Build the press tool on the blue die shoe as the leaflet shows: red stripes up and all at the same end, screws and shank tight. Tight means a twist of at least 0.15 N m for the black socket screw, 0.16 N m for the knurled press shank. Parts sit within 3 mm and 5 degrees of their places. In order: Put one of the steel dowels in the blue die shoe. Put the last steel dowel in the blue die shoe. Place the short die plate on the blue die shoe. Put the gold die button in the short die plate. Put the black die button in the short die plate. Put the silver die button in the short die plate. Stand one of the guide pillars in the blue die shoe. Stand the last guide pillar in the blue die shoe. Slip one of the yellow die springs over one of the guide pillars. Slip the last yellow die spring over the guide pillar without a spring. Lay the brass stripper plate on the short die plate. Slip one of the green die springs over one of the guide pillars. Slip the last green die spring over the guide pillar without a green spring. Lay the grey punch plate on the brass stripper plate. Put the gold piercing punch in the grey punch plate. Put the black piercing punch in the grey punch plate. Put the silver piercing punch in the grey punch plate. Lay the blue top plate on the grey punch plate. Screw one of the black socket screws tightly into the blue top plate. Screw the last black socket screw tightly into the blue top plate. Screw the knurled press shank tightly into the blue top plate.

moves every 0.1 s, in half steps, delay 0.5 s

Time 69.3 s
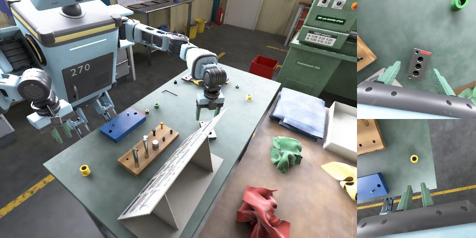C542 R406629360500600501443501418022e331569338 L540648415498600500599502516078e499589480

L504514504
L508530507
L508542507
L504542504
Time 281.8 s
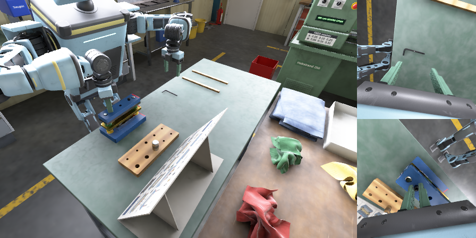C542 R432631406500600500461500592012e371573358 L495629490500600500582500443070e510582565

R500504500500616500500e500496500
R500504500500618500500
R500504500500618500500
R500504498500618500500e498494500
R500504498500616500500
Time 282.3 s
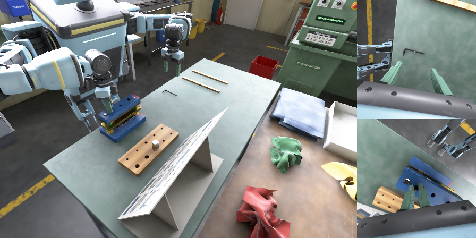C542 R432631406500600500495500600012e371572358 L495629490500600500582500443070e510582565

R500504498500616500500
R498504498502618500500e500494502
R498504498500618500500
R498504498500618500500
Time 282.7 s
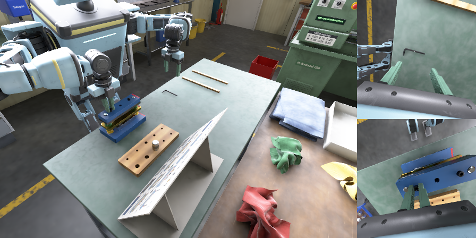C542 R432631406500600500573500568012e371571359 L495629490500600500582500443070e510582565

R498504498500616500500
R498504498500616500500e502492502
R498504498500618502500
R498504498500618502500
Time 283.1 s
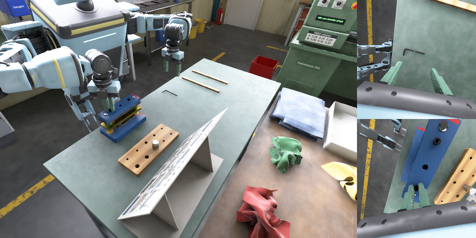C542 R432631407500600500599500488012e371570359 L495629490500600500582501443070e510582565

R498504500500618500500e502492502
R498504500500618500500
R498504500500616500500
R498504500502616502500e498492500
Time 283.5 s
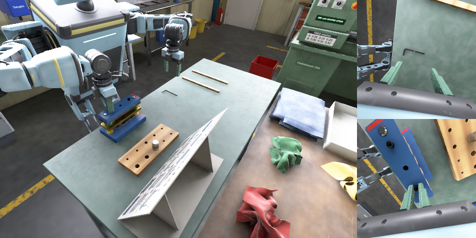C542 R432631407501600500555500417012e371569359 L495629490500600500582500443070e510582565

R498504500502616500500
R498504500500618500500
R498504500500618502500
R498504500500618502500e504494502
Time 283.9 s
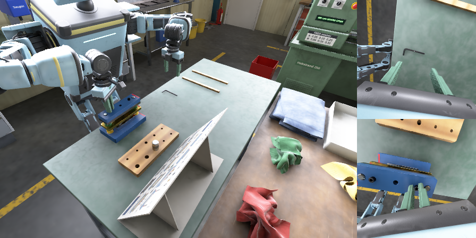C542 R432631407501600500471500404012e372567359 L495629490500600500582500443070e510582565

R498504500500616500500
R498504500500608500500e500490502
R498504500502568500500
R498504500502526500500
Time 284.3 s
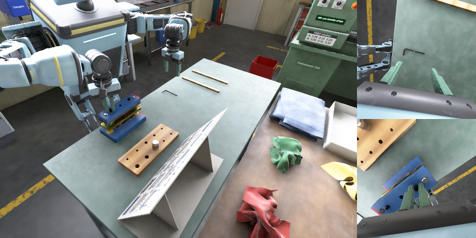C542 R433631406501600500408501460012e372566359 L495629490500600500582500443070e510582565

hold
R498504500500502502500
hold
hold
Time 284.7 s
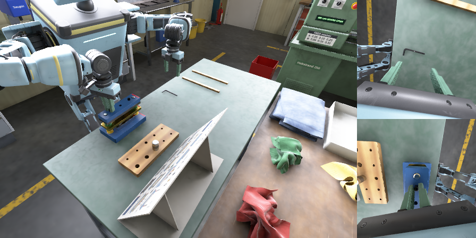C542 R433631406501600500409501542012e372564360 L495629490500600500582500443070e510582565

R500500500500500500500
hold
hold
hold
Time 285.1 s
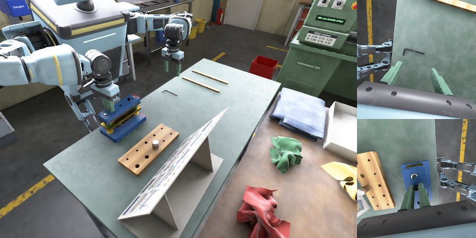C542 R432631406501600500415500552012e372564360 L495629490500600500582500443070e510582565

R500502500500454500514
R498502500500406500507
R498504500500386500500e498508498
R500500500500384500500
R502500500500384500500
R500500500500384500500e502506500
R500500500500382500500
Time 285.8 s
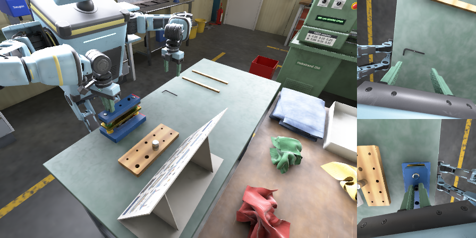C542 R432631406500600500405500531020e372564360 L495629490500600500582500443070e510582565

R500500500500382500500
R500500500500382500500e500504500
R500500500500382500500
R500500500500382500500
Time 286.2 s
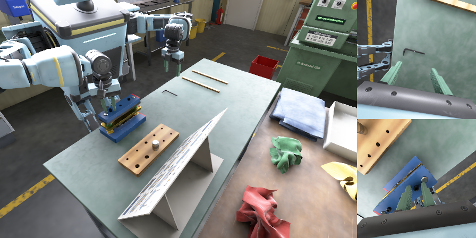C542 R432631407500600500415500447019e372567359 L495629490500600500582500443070e510582565

R500502500500384500500e498506498
R500500500500384500500
R500500500500382500500
R500500500500382500500e500504500
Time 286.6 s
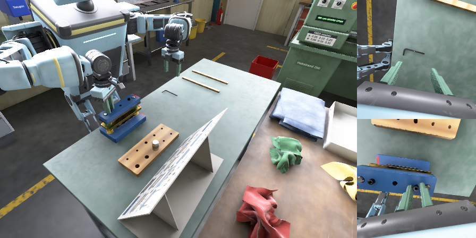C542 R432631407500600500488500401019e372568359 L495629490500600500582500443070e510582565

R500500500500382500500
R500500500500382500500
R500500500500382500500e500504500
R500500500500382500500
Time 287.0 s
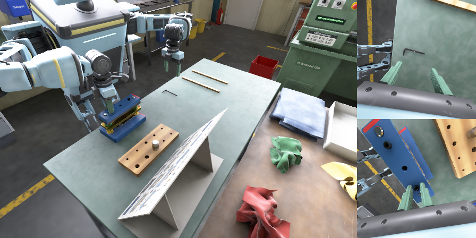C542 R432631407500600500569500427019e372569359 L495629490500600500582500443070e510582565

R500500500500384500500
R500500500500384500500e500502500
R500500500500382500500
R500500500500382502500
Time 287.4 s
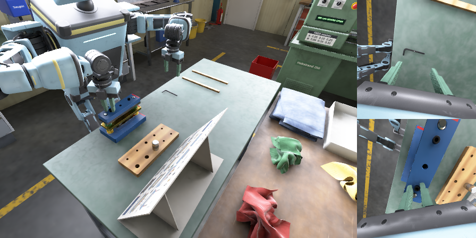C542 R431631406500600500600500508019e371571359 L495629490500600500582500443070e510582565

R500500500500384502500e504504500
R500500500500382500500
R500500500500388498500
R500500500500428500500e500500500
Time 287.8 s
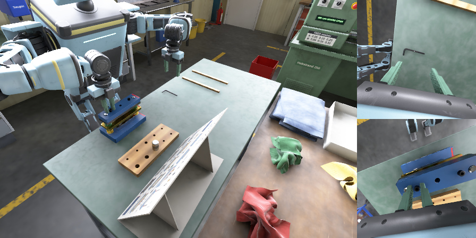C542 R431631406501600500558500582019e371571358 L495629490500600500582500443070e510582565

R500500500500472500500
hold
hold
R500500500500550500481
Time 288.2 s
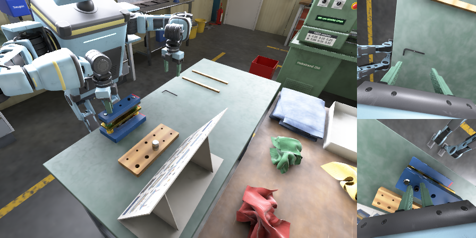C542 R432631406500600500474500596019e371573358 L495629490500600500582500443070e510582565

R500500500500598500500
R500500500500616500500e498490500
R500500500500618500500
R500500500500618500500
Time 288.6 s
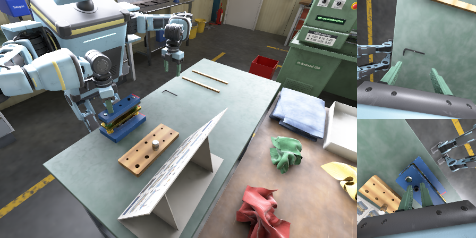C542 R432631406500600500453500588019e371573358 L495629490500600500582500443070e510582565

R500500498500616500500e498494500
R500500498500618500500
R500500498500618500500
R500500498500618500500e500494500
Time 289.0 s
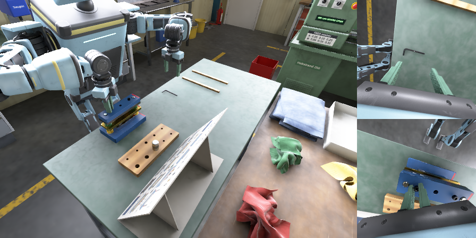C542 R432631406501600500520500598012e371572358 L495629490500600500582501443070e510582565

R500500498500618500500
R498500498500618500500
R498500498500618500500e500490502
R498500498500618500500
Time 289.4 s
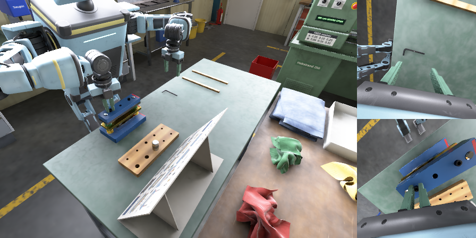C542 R431631406500600500588500547012e371571359 L495629490500600500582500443070e510582565

R498500498500618500500
R496500498500618502500e500496500
R496500498500618502500
R496500498500618502500e502492502
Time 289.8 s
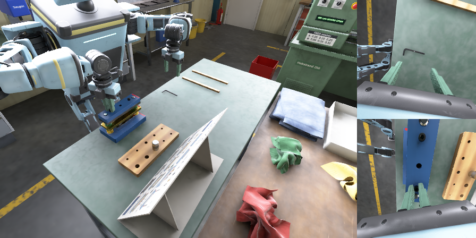C542 R432631407500600500592500461012e372570359 L495629490500600500582500443070e510582565

R496500500500618500500
R496500500500618500500e500492502
R496500500500618502500
R498500500502618502500e500490502
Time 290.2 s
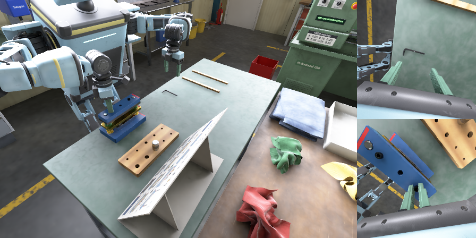C542 R432631407500600500529500404012e372569359 L495629490500600500582501443070e510582565

R498500500500618500500
R498500500500618500500
R498500500500616500500e502494502
R498500502500616502500
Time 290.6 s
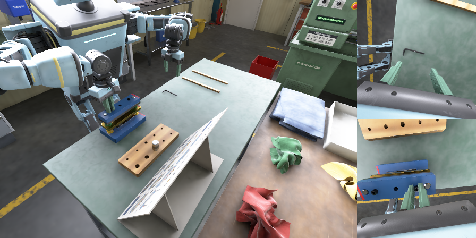C542 R433631407500600500435500424012e372567359 L495629490500600500582500443070e510582565

R498500502500610500500e500488502
R498500502502570500500
hold
R500500500
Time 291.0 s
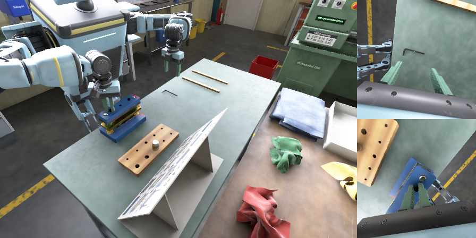C542 R433631406501600500400501491012e372566359 L495629490500600500582501443070e510582565

R500500500500500500500
hold
hold
R500500500500450500515
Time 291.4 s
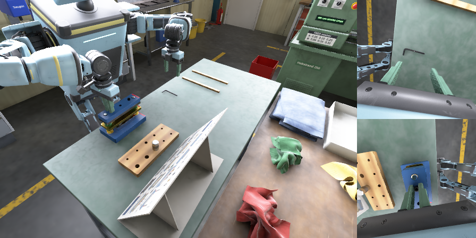C542 R432631406500600500415500552012e372564360 L495629490500600500582500443070e510582565

R500500500500402500507
R500500500500384500500e502504500
R500500500500384500500
R500500500500382500500
R500500500500382500500e502506500
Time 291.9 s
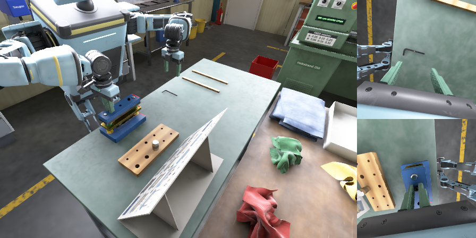C542 R432631406500600500413500549012e371564360 L495629490500600500582500443070e510582565

R500500500500384500500
R500500498500382500500
R500500498500382500500e500502500
R500500500500382498500
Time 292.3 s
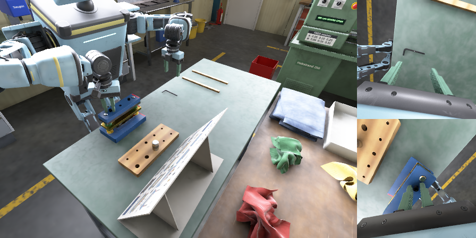C542 R432631407500600500411500454019e372567359 L495629490500600500582500443070e510582565

R502500502500382498500
R500500500500384500500
R500500500500382500500e500502500
R500500500500382500500
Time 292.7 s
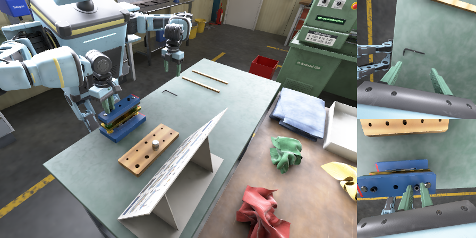C542 R432631407499600500468500405019e372568359 L495629490500600500582500443070e510582565

R500500500500382500500
R500500500500384500500e500504500
R500500500500382500500
R500500500500382500500
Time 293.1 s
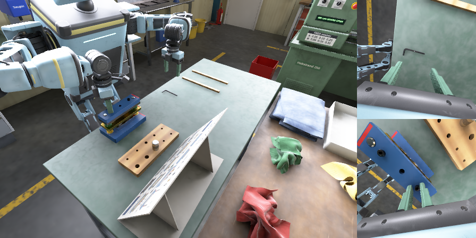C542 R432631407500600500553500415019e371569359 L495629490500600500582500443070e510582565

R500500500500384500500e500504500
R502500500500384500500
R500500500500382500500
R500500500500382500500e502504500
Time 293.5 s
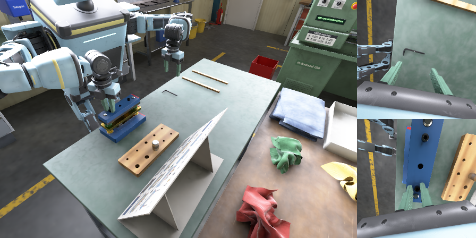C542 R431631406500600500599500487019e371570359 L495629490500600500582500443070e510582565

R500500500500382500500
R500500500500382500500
R500500500500382500500e502504500
R500498500500390500500
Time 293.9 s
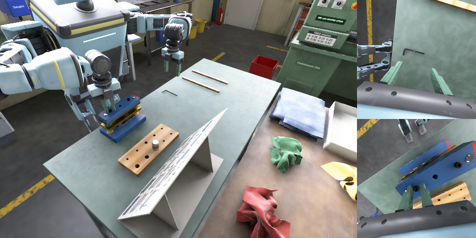C542 R432631406500600500573500569019e371571359 L495629490500600500582500443070e510581565

R500500500500432500500
R500500500500476500500
hold
hold
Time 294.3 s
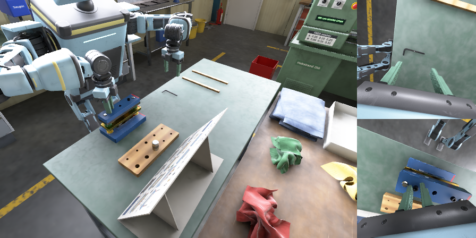C542 R432631406500600500493500600019e371573358 L495629490500600500582500443070e510582565

R500500500500550500481e498494500
R500500500500600500500
R500500502500616500500e498492500
R500500502500616500500
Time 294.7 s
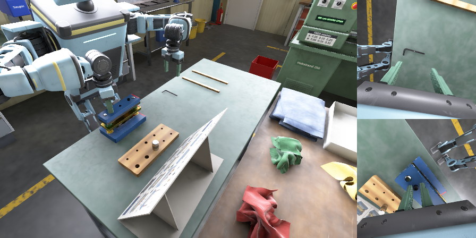C542 R432631406500600500453500588019e372573358 L495629490500600500582500443070e510582565

R500500502500618500500
R498500504500618500500e498490500
R500500504500618500500
R500500504500618500500
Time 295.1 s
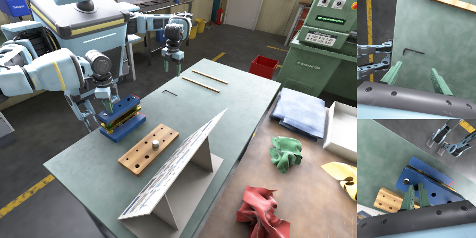C542 R432631405500600500498500600012e371573358 L495629490500600500582500443070e510582565

R500500504502618500500
R500500504502618500500e502492502
R500500504502618500500
R502500504500616500500
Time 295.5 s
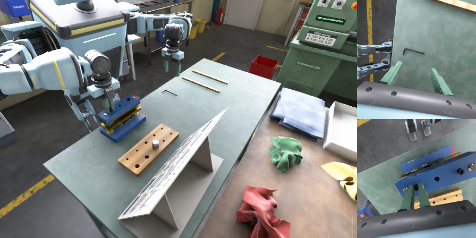C542 R431631406500600499576500565012e371571358 L495629490500600501582501443070e510582565

R502500504500616500500e502496500
R502500504500618498500
R502500504500618498500e502492502
R502500504502618498500
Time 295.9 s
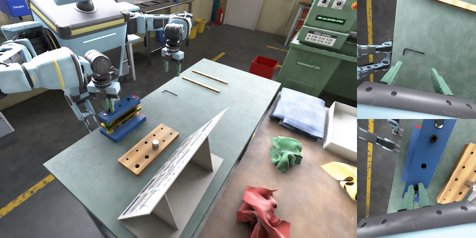C542 R431631406500600500598500482012e371570359 L495629490500600501582501443070e510582565

R502500502502618498500e500494502
R502500502500618500500
R502500502500618500500e502490502
R502500502500616500500
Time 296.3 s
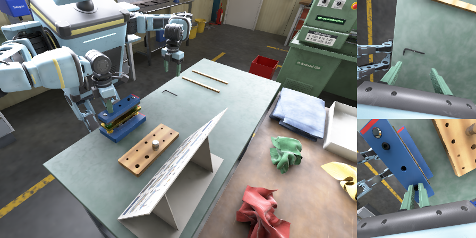C542 R431631406499600499548500412012e372569359 L495629490500600500582500443070e510582565

R502500502500616500500
R502500500500618500500e502492502
R502500500500618500500
R502500500500618500500
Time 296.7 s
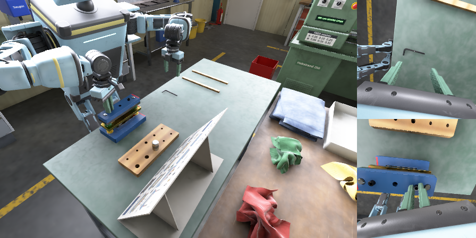C542 R432631407499600500452500412012e372567359 L495629490500600500582500443070e510582565

R500500500500618500500e500492502
R500500500500610500500
R500500500500568500500
R500500500500524500500
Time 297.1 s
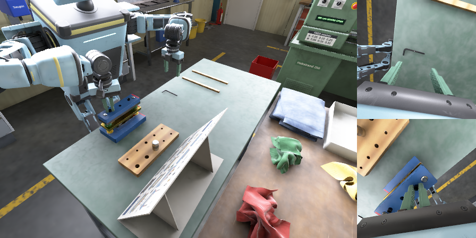C542 R432631406500600500405500470012e372566359 L495629490500600500582501443070e510582565

R500500502500504500500
hold
hold
R500500500500450500515
